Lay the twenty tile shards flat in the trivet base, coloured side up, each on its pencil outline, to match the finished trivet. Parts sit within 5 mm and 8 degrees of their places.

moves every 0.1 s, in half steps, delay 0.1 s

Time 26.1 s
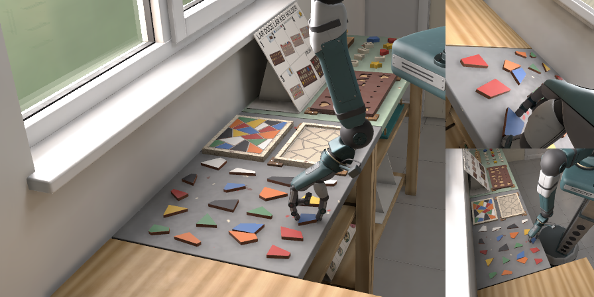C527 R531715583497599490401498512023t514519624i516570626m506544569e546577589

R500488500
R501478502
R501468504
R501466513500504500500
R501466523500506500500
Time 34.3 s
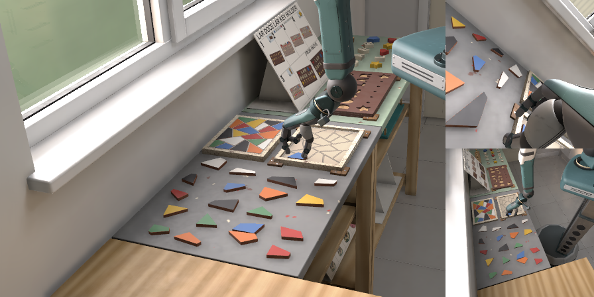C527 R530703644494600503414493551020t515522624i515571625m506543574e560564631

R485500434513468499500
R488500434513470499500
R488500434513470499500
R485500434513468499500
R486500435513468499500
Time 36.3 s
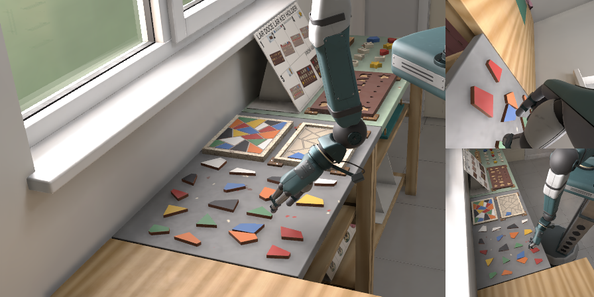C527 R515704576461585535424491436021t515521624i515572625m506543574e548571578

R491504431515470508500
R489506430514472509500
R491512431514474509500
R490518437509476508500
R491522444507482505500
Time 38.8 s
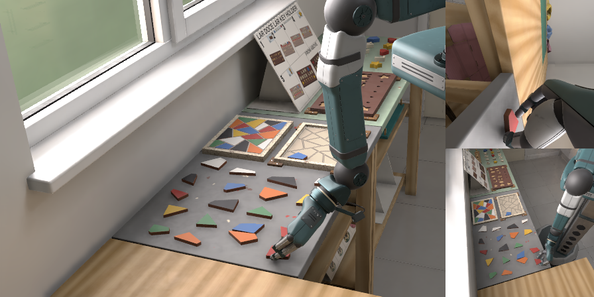C527 R511715549440574530452498412016t515525624i515568626m506543574e552586559

Rt500501500i500498500
Rt500502499i500497499m500500498
Rt500504499i500495499m500500497
hold
Rm500500497
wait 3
R500500500498504494500
R498500501494508487500
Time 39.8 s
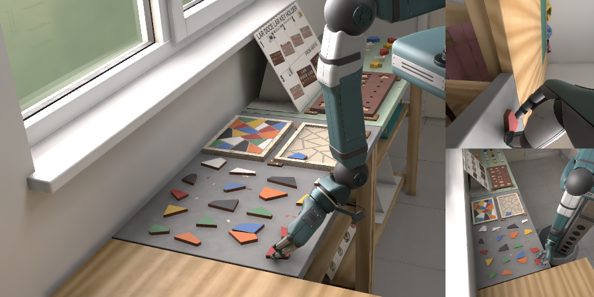C527 R511715549440574530452498412014t515525624i515566626m507543570e552586559

R497498500491512484500i501497499
R497498500487516482500
R496500501486520481500
R496500501486520481500
R496500501486522481500
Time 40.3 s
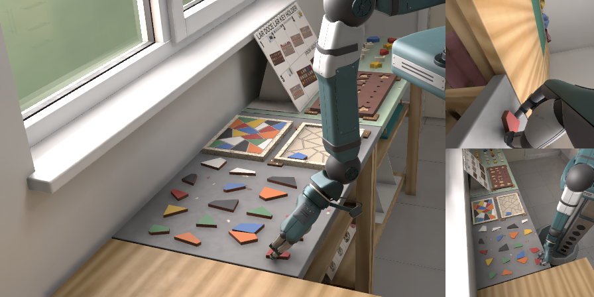C527 R511715549456585529441498419014t514525624i515566625m506543569e551581560

R496500501486522481500
R496502501484522482500t503503500
R494502502484524485500
R495502504484524485500
R495502504484524488500
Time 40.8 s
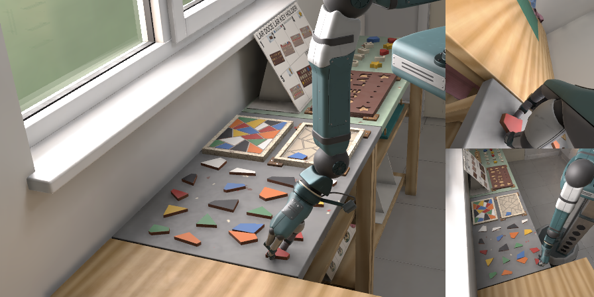C527 R510715549477594523425498433015t514525624i516566625m506543569e551577562

R497502503482526489500
R498502504482526489500
R498502504484526490500
R498502504482526492500
R498504504482526492500
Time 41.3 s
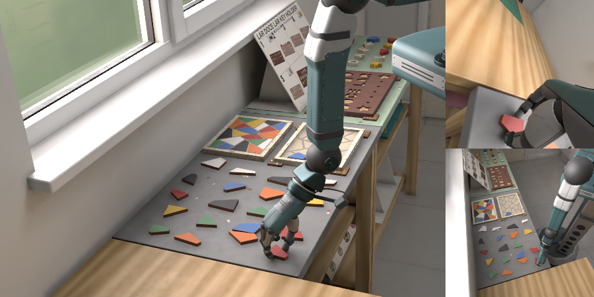C527 R510715549492599512412498453015t514525624i516566625m506543569e550576564

R498504504483526493500
R501504504483524496500
R501504504483522496500
R500504503486520496500
R500504503490514498500
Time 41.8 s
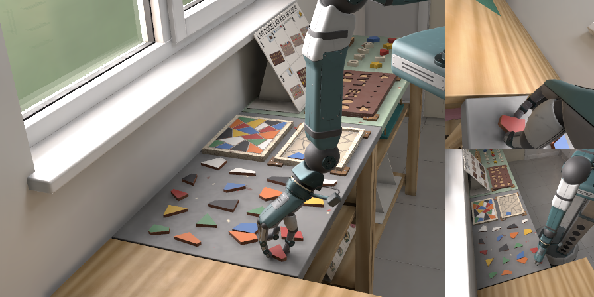C527 R510715549499600497403498476015t514525624i516566625m506543569e550576566

R501502502494508500500
R501502502
hold
hold
R501502502497502500500
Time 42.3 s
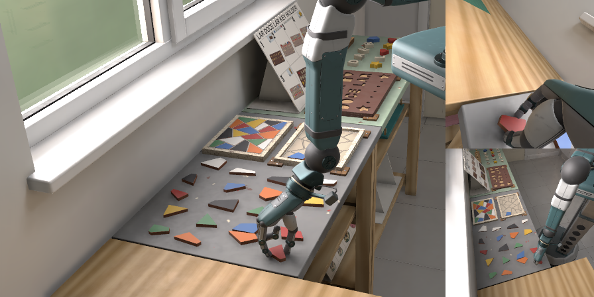C527 R510715550499600492402498483015t515525624i516566625m506543569e550576566

R501502502494506500500
R501502502492510499500
R500502503489514499500
R500502503489516499500
R501502504489514499500
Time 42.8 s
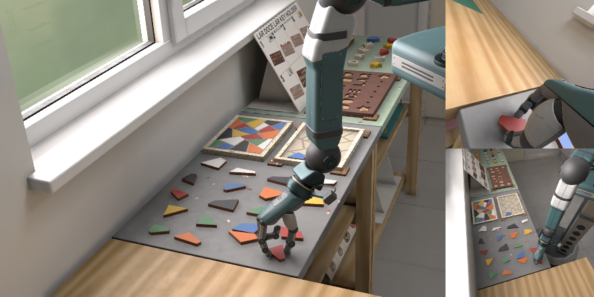C527 R510715550499599486401498490015t515525624i516566625m506543569e550577567

R501502504490512501500
R500502503493510501500
hold
hold
Rt501506499i500496499m500500501
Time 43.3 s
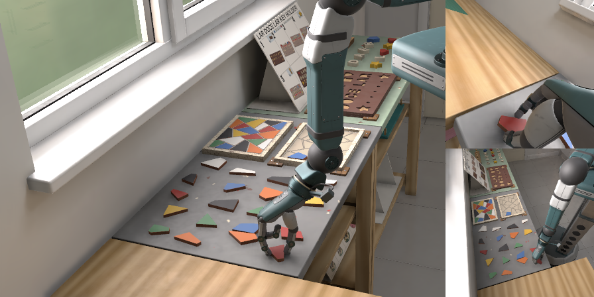C527 R510715550498598479400498500014t515525624i516566625m506543569e549578567

R500500500t501509498i500493498m500500499
R500490500i500492498m500500497
R500480500t501508499i500493499
R502468506500502500500t501505499i501496499m500500497
R506462516500504500500m500501499
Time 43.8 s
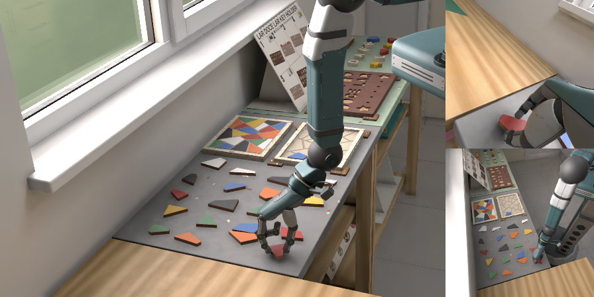C527 R510713550498598479400498500013t516526624i515566625m507544567e549576567

R513464531500506500500t499501500i500498500m500501501
R521470545500508500500t499501500i500498500
R494508490500498500500t499501501i500499501m500499508
R485520468t499502501i500498501
Rt499503501i500498501
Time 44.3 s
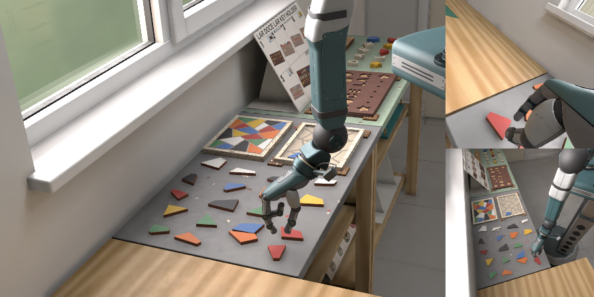C527 R512707554497598479400498503006t516531624i516561625m507544568e550569570

Rt499504500i500496500
Rt500505500i501494500
Rt500506500
Ri500495500
R500502500t500491500i499507500
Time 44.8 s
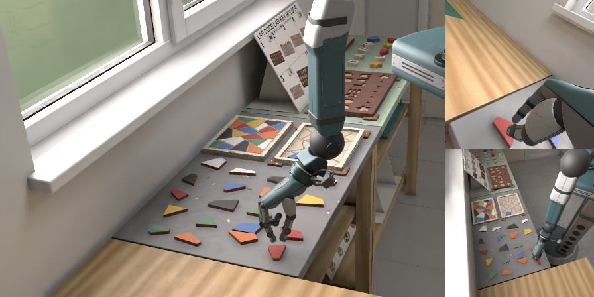C527 R511708552498598479400498502000t515537625i516556626m507543574e550570569

R500504500499502498500t500483500i499517500
R497506500499504498500
R496510498496506498500
R496514498495508497500
R493516498496508495500
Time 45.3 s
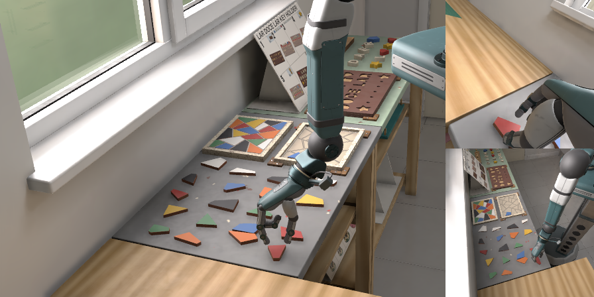C527 R510709552498597477400499504019t515523625i515570626m507543574e550572569

R493512498496506495500
R497508500497504497500
R497504500499502498500
hold
hold
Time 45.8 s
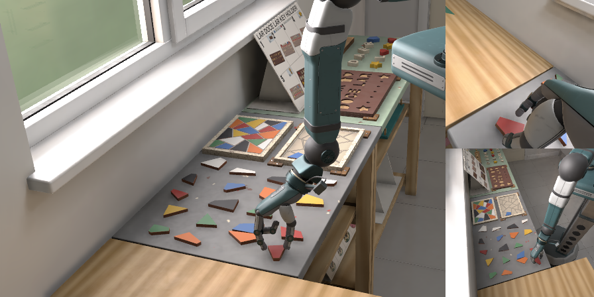C527 R509712552500597474400503509021t515522625i515572626m507543574e549574569

hold
R501502502
R501506502
R501508502
R500508500
R500506500
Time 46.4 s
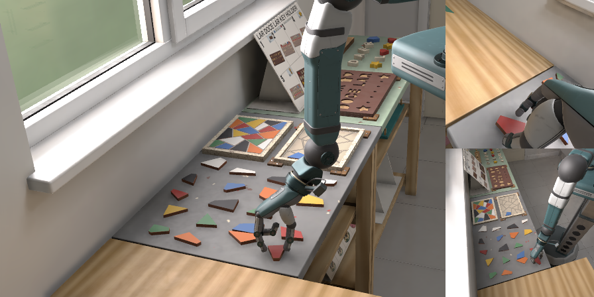C527 R509714552500597474400503509021t515522625i515572626m507543574e549576569

R500506500
hold
R501504502
hold
R500502500
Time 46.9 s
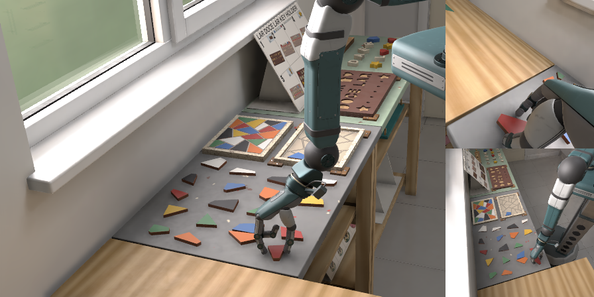C527 R509715552500597474400503509021t515522625i515571626m507543574e549577569

R500500500
hold
hold
Ri499501499
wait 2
Rt500506500i500496501
Ri500497501
Rt500506499i500496500
Rt500506500i500493500
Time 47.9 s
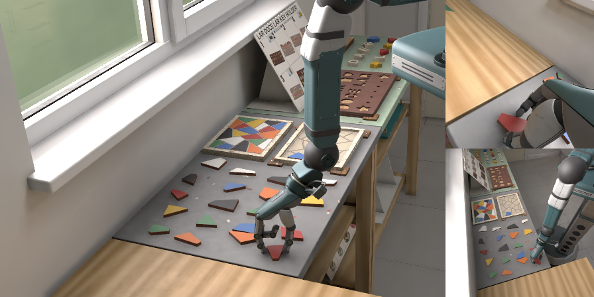C527 R509715552500597474400503509017t515525625i515570626m507543574e549577569

Rt500501499i500497499
Rt500503499i501495499m500500499
Rm500500497
Rt501505499i501495499
Rm500500497
hold
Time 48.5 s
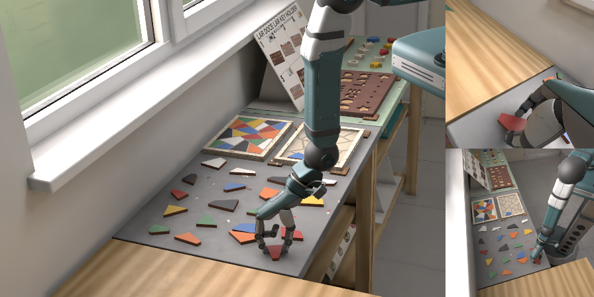C527 R509715552500597474400503509014t515526624i515568625m507543571e549577569

hold
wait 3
R502500499503496500500
R500500497506492500500
R500500497510486499500
R500500497514482501500
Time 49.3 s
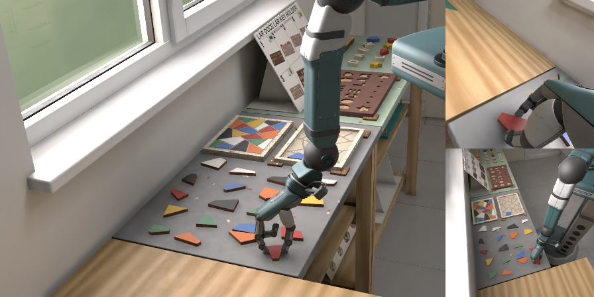C527 R509715552501597477400502505014t516526624i515568625m507543570e549577569

R500500497514478501500
R500500497514480501500
R500500497511484501500
R500500497508488501500
hold
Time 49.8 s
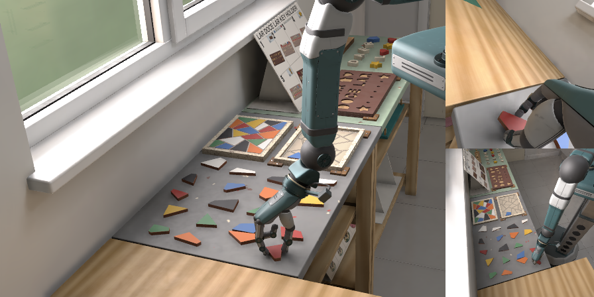C527 R509715551503599490401502488014t516527624i515568625m507543570e549576568

R500500500503498500500
hold
R500500500500500500500
hold
R500498500
R500496500
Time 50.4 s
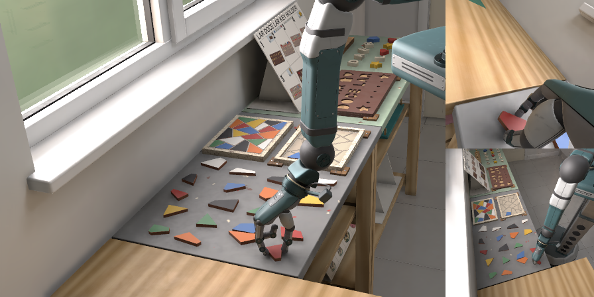C527 R509715551503600491401502486014t516526624i515568625m507543570e549576568

R500494500
R501494502
hold
hold
hold
R500490500
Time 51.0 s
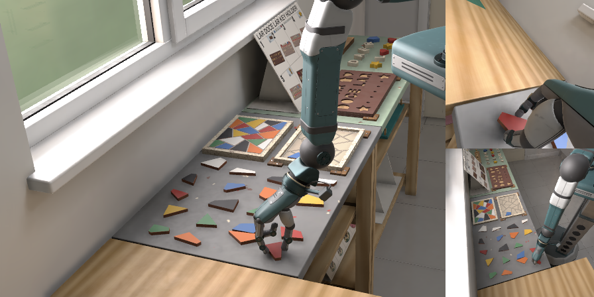C527 R509714551503600491401502486014t516526624i515568625m507543570e549575568

R500482500
R504476505t499504499m500501499
R506472510500502500500
R508472522500504500500
R513476531500506500500
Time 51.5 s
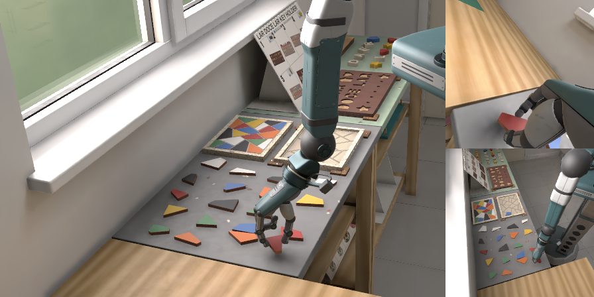C527 R510709552503600491401502487014t515526624i515568625m507544569e550570568

R520482541500508500500
R522486550500510500500
R524490556500512500500
R525492563500514500500
R528492569500516500500
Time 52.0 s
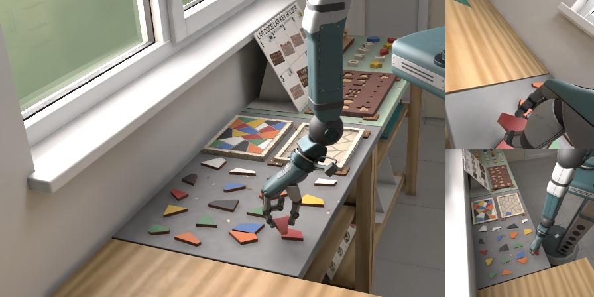C527 R515704564502600491400502495014t515526624i515568625m507544569e550564575

R530494574500518500500
R533498580502518499500
R535498583502520499500
R535496583500522500500
R535496583500522500500
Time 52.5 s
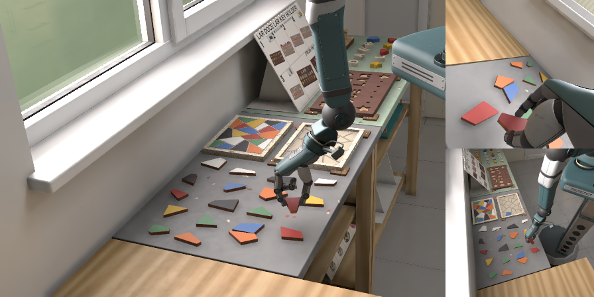C527 R523703584501600491401502512014t515526624i515568625m507544569e549562589

R535498583500522500500
R536500585501522502500
R536500585502524499500
R535500586502524499500
R535498586500526500500
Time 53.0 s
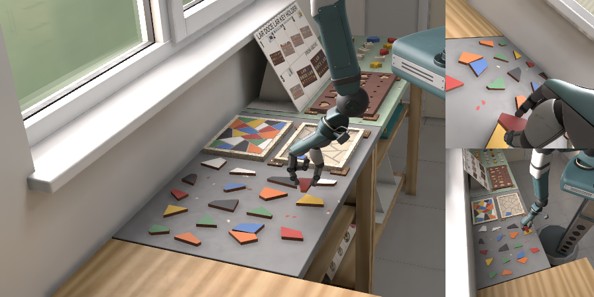C527 R533703606499600491406502534014t515526624i515568625m507544569e551563607

R535500586500526500500t501505499
R535500586503526500500
R536500585503526500500
R538500584502526499500
R539500585502526499500
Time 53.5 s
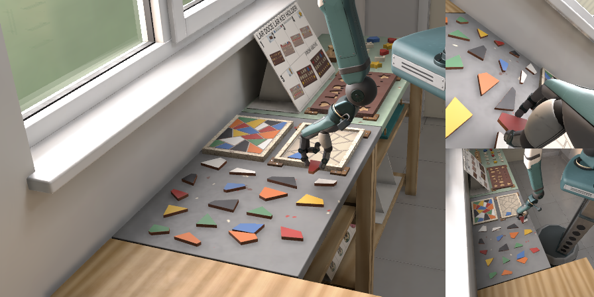C527 R542702628496600491417501555014t515527624i515568625m507544569e557563626

R538500584502526499500
R538502584500524500500
R538502584503524500500
R538502584503524500500
R538502581500522500500
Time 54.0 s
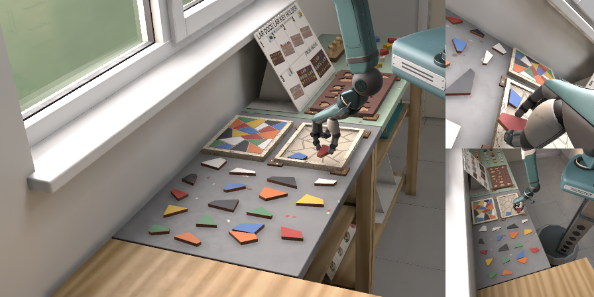C527 R551703650494600493432501573014t515527624i515568625m507544569e568563643

R536502578500522500500
R533502572500520500500
R531502566502516499500
R528502560502514499500
R527504556502514499500
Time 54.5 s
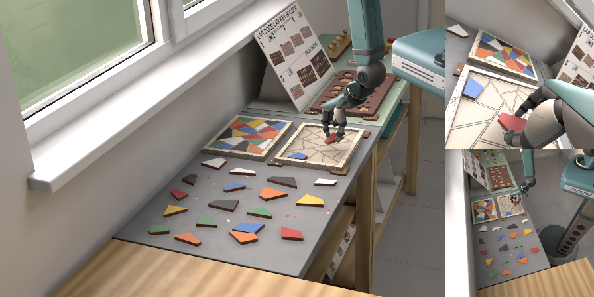C527 R560704670493600494447501585014t515527624i515568625m507544569e579563654

R525506550500512500500
R521508543500510500500
R517512535503508500500
R514516528502506499500
R509518516
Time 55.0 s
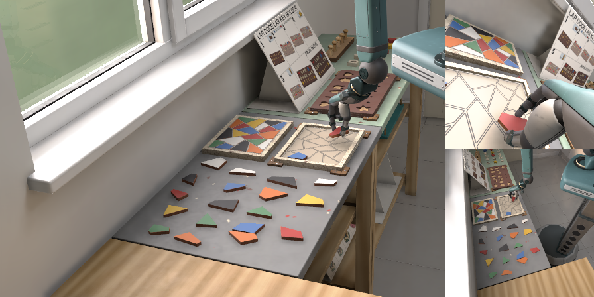C527 R566706682492600495457501590014t515527624i515568625m507544569e586565660

R504518505500502500500
R501510502
hold
hold
hold
R500504500503498500500
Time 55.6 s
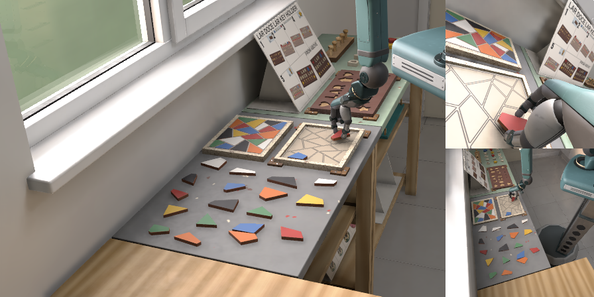C527 R567709684492600495458501591014t515527624i515568625m507544569e587569661

R500508500506496500500
R500508500504498502500
R500508500
R500508500
R500508500
